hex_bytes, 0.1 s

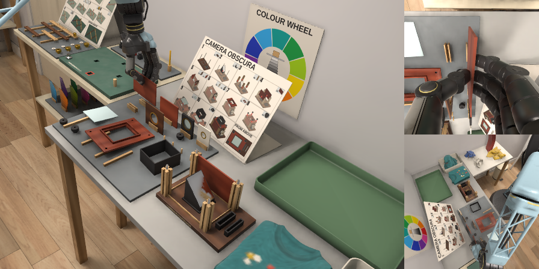R -152 640 1198, 17 99 -3, 74 -10 66, 0, tips 0 -12 175, 30 9 178, 0 9 177, -30 9 178. Camera 768, 6 59 81, 100 -10 0

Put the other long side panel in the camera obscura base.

71A7E772083C7DE96FFFC800800800800800800800800800800800800
